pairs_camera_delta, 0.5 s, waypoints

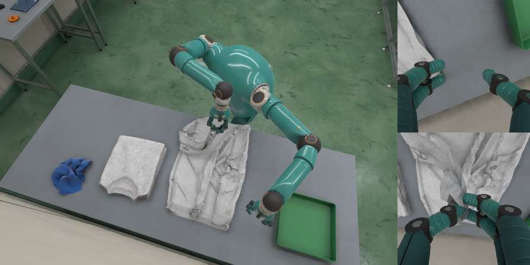R 86 -14 1057, -6 65 76, 100 9 0, 0, tips 0 -5 143, 12 6 146, -12 6 145. L 264 376 1000, -1 54 84, 69 61 -38, 49, tips 0 34 146, 12 -32 146, -12 -33 147. Base. Camera 1218, 1 -47 -88

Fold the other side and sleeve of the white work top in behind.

R: position x=-87 y=-23 z=-56 rotation rx=-8.1 ry=-0.8 rz=+2.9 thumb thumb_x=+0 thumb_y=+9 thumb_z=-5 index index_x=+0 index_y=-9 index_z=-4 middle middle_x=+0 middle_y=-8 middle_z=-4 | L: position x=+0 y=+0 z=+0 grip=+1 thumb thumb_x=+0 thumb_y=+0 thumb_z=+0 index index_x=+0 index_y=+0 index_z=+0 middle middle_x=+0 middle_y=+0 middle_z=+0 | base forward=+0 left=+0 turn_left=+0.0
